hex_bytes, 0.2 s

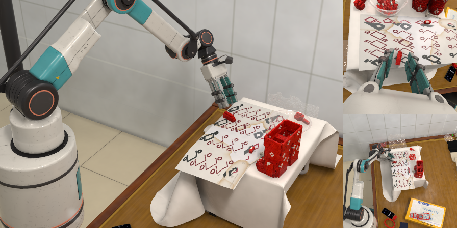R 209 1091 1773, 39 82 -42, -73 0 -68, 40. Camera 1449, 0 55 84, 100 1 0

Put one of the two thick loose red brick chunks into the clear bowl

7DE80B8EE800800800AA7
